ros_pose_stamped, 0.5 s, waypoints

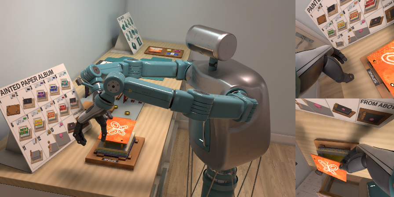R 599 69 108, -34 93 -13, 2 -13 -99, 0, tips 17 42 124, 21 53 125, 7 53 125. L 703 261 121, -19 6 -98, -93 30 20, 50, tips 15 -14 124, 21 -79 125, 4 -79 125. Base. Camera 933 1384 717, -32 -88 -35, -95 31 9
right_pose: {position: {x: 0.5992, y: 0.0685, z: 0.1083}, orientation: {x: -0.741, y: -0.122, z: 0.124, w: 0.649}}
right_gripper: {position: 0.0000}
right_thumb: {thumb_x: 0.0167, thumb_y: 0.0420, thumb_z: 0.1243}
right_index: {index_x: 0.0210, index_y: 0.0534, index_z: 0.1253}
right_middle: {middle_x: 0.0069, middle_y: 0.0530, middle_z: 0.1248}
left_pose: {position: {x: 0.7031, y: 0.2606, z: 0.1210}, orientation: {x: 0.587, y: -0.803, z: -0.083, w: 0.060}}
left_gripper: {position: 0.0501}
left_thumb: {thumb_x: 0.0151, thumb_y: -0.0142, thumb_z: 0.1241}
left_index: {index_x: 0.0210, index_y: -0.0794, index_z: 0.1252}
left_middle: {middle_x: 0.0044, middle_y: -0.0793, middle_z: 0.1251}
base: {forward: 0.0000, left: 0.0000, turn_left: 0.000}

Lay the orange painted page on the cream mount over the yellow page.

right_pose: {position: {x: 0.5991, y: 0.0687, z: 0.1026}, orientation: {x: -0.740, y: -0.125, z: 0.127, w: 0.649}}
right_thumb: {thumb_x: 0.0249, thumb_y: 0.0800, thumb_z: 0.1013}
right_index: {index_x: 0.0184, index_y: 0.0282, index_z: 0.1113}
right_middle: {middle_x: 0.0047, middle_y: 0.0376, middle_z: 0.1160}
left_pose: {position: {x: 0.7024, y: 0.2604, z: 0.1207}, orientation: {x: 0.587, y: -0.803, z: -0.083, w: 0.060}}
left_thumb: {thumb_x: 0.0153, thumb_y: -0.0140, thumb_z: 0.1240}
left_index: {index_x: 0.0210, index_y: -0.0794, index_z: 0.1251}
left_middle: {middle_x: 0.0044, middle_y: -0.0789, middle_z: 0.1251}
base: {forward: 0.0002, left: 0.0003, turn_left: 0.000}
